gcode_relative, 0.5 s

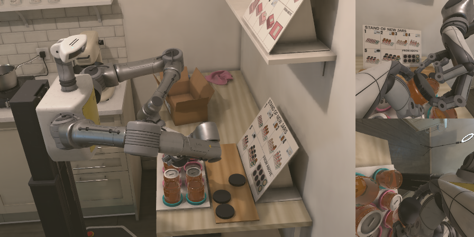R 485 -122 178, -9 71 -70, -94 -30 -18, 65, tips 12 11 134, 26 92 135, 8 92 135, -11 47 60. L 480 -94 153, 8 -64 -76, -99 -13 0, 62, tips 12 -13 134, 26 -91 135, 7 -91 135, -11 -46 60. Base. Camera 539 -1391 1101, -3 86 -50, 100 1 -5

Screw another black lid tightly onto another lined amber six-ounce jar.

T1 G91 G1 X0.6 Y-0.7 Z-0.4 A-18.7 B32.5 C-44.4 S50.3
T2 G91 G1 X0.0 Y0.0 Z0.0 A0.0 B0.0 C0.0 S47.5
